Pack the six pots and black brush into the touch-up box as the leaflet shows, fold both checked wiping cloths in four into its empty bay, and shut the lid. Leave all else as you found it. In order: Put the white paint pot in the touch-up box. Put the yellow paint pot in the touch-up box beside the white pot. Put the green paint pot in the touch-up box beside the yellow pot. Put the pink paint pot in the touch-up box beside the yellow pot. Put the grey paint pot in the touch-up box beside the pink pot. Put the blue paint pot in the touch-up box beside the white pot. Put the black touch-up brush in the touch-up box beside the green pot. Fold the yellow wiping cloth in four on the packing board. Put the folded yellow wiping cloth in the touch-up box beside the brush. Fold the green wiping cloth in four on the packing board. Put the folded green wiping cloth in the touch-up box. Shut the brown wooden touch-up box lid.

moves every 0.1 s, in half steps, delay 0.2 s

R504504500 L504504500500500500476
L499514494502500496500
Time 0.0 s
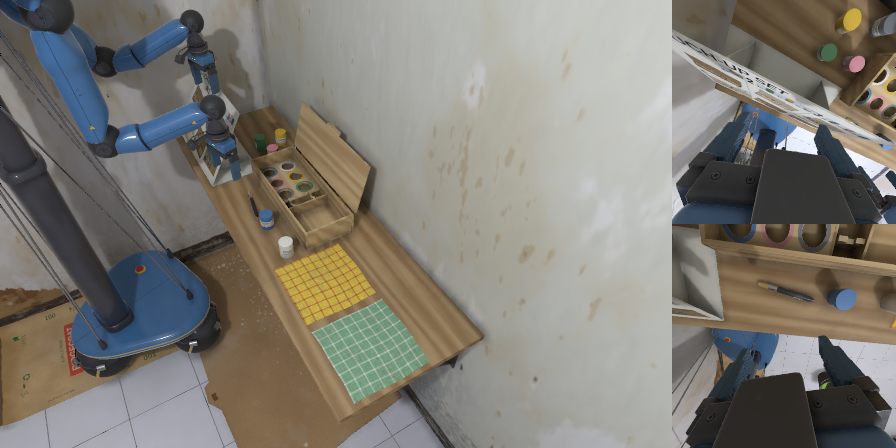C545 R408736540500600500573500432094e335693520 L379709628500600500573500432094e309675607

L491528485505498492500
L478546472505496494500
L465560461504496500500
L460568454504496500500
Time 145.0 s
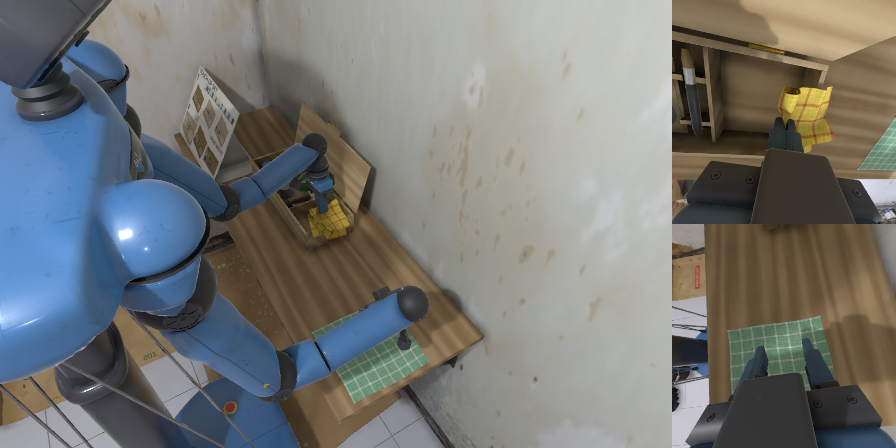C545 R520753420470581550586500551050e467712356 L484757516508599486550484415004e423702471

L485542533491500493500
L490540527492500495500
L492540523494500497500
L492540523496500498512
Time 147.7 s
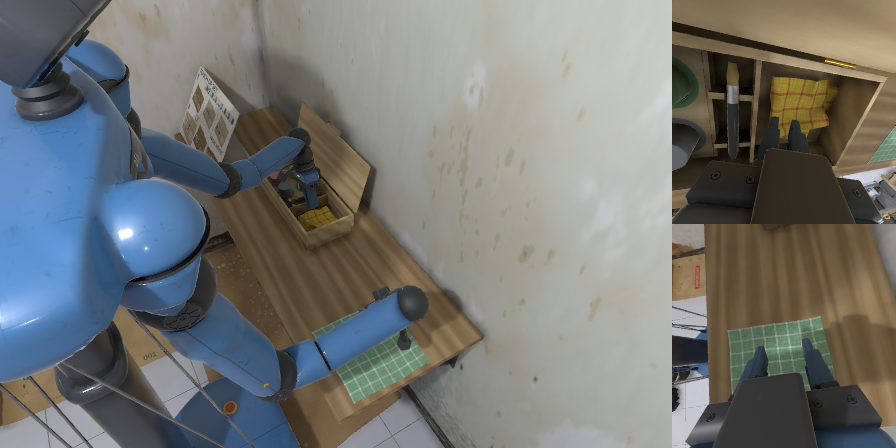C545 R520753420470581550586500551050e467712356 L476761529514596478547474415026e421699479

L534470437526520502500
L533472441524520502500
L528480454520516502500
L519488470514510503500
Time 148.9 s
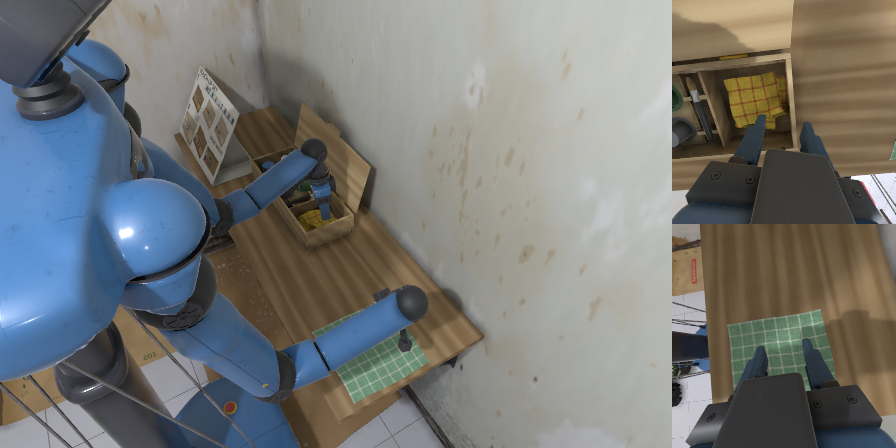C545 R521753414474586544586500550050e466712355 L488749503509600502520500402050e419708458

R524502428471500485500 L523508420500536504500
R524506434469500483500 L525508420500536504500
R521514440469502483500 L525510420500534502500
R516528453471502485500 L523508420500534502500
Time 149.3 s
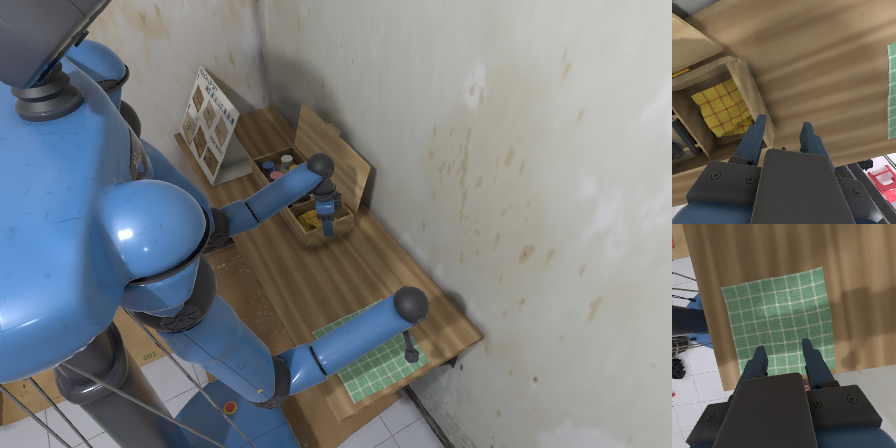C545 R526753398485596526587500550050e464713353 L493750485507600501493502400050e419709451

R513538469473502486500 L523508420500536502500
R507540485477502488500 L523508422500536502500
R505534494483500490500 L523508422500534502500
R502522500 L525506422500534504500
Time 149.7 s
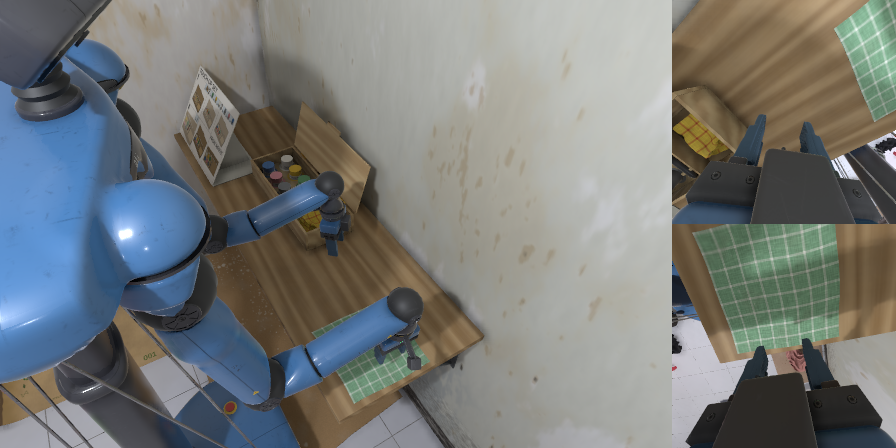C545 R530759388497600505588500548050e461713353 L498751467506600501466502406050e420710446

L525506420500536504500
L523508420500536502500
R502502502 L523508420500534502500
L523508424500534502500
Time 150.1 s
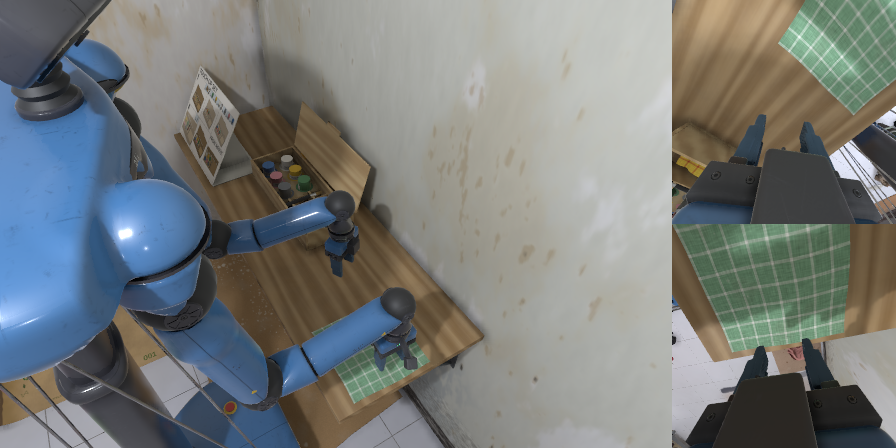C545 R530762388500600500588500548050e460714353 L503752448503600500442502419050e423709441

L520514430500536502500
L517530445500534502500
L513542461498532502500
L506544480498526502500
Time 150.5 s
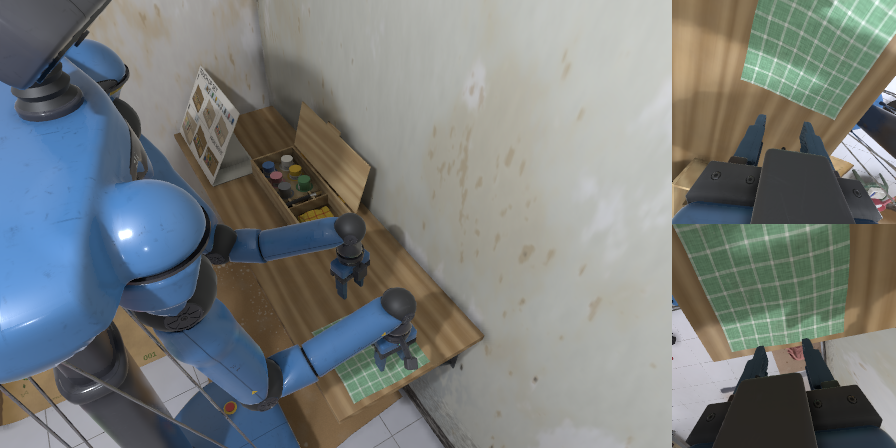C545 R530762388500600500588500548050e460714353 L507754431501600500422501437050e428707436

L502538496500518502500
L500524502500510500500
hold
L500504504
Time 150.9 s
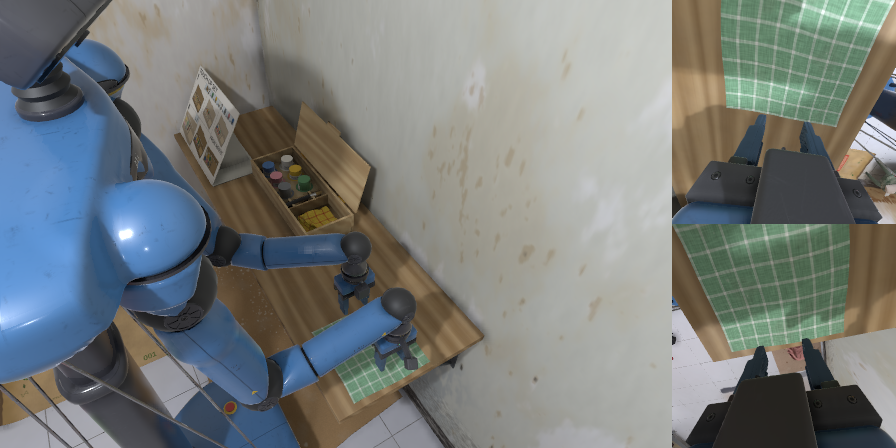C545 R530762388500600500588500548050e460714353 L509763427500600500412500452050e429707435

hold
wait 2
L502502502
L500500502
hold
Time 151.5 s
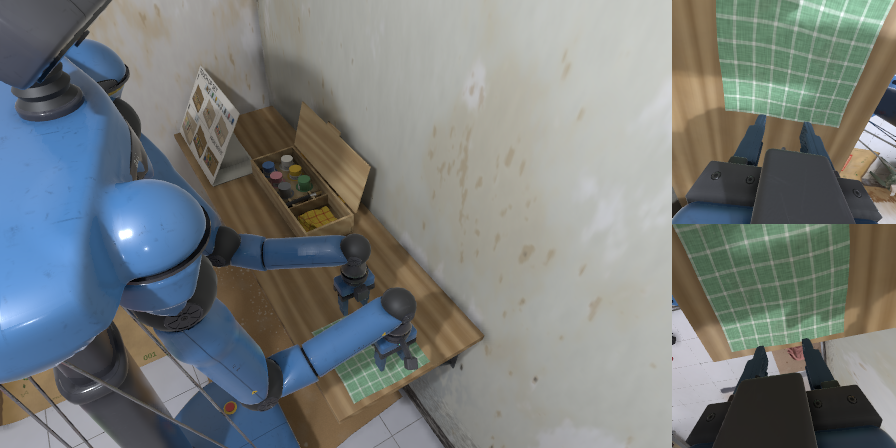C545 R530762388500600500588500548050e460714353 L508763427500600500412500452050e428707435

hold
hold
R500522502 L502522500
R502542504 L502542500
R502554504 L502552498500498500500
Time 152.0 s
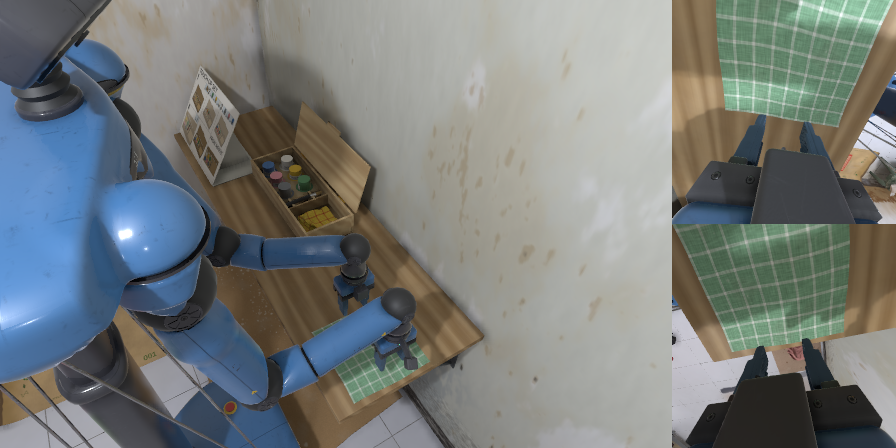C545 R530763388500600500588500548050e460714352 L508763427500600500412500452050e428707435

R502556504 L504554498
R502548502500498500500 L504546500
R502536502 L502536500
R500526502 L500526502
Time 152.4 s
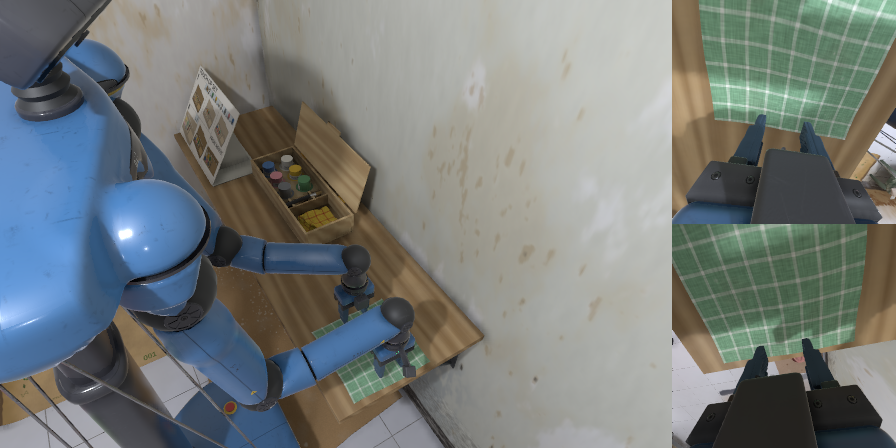C545 R530774388500600500588500548050e460714352 L509774426500600500413500452050e430706434

R500518504500500500460 L500520502500500500460
R500512504498500500460 L500512502500500500460
R502506504500500498460 L500508502500500500460
R502506502500500500500
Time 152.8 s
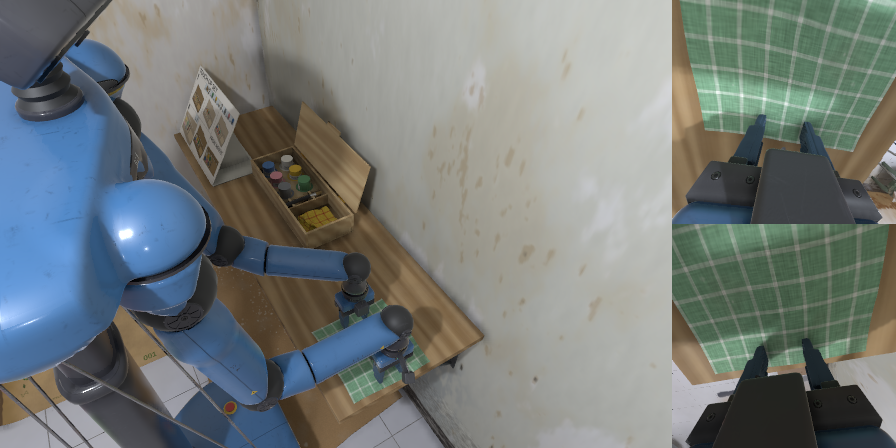C545 R530779388500600500587500549050e460714353 L509779426500600500413500452050e430706434

L500506504498500500490
R502506502500500500490 L502506504498500500490
R502506502500500500490 L502506504500500500491
R502506502500500500495 L502506504500500500495
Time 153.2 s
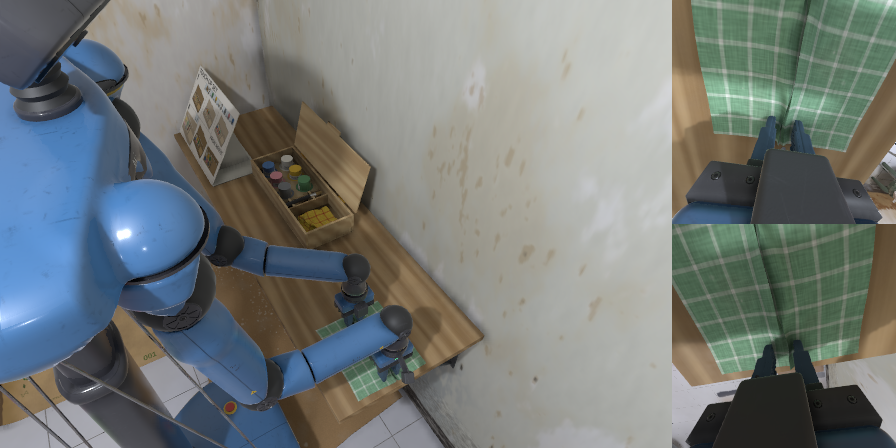C545 R530779388500600500587500549013e460714353 L509779426500600500413500452011e430706434

R502506502500500500495 L500506504500500502495
R502506502500500500495 L500506502500500502490
L502506502500500500495
hold
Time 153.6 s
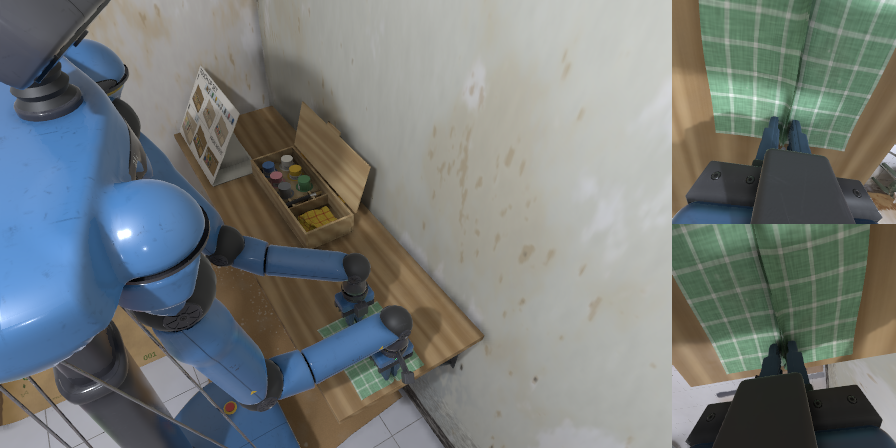C545 R530779388500600500587500549003e460714352 L509779426500600500413500452004e431706434

L500506504500500500494
hold
hold
hold
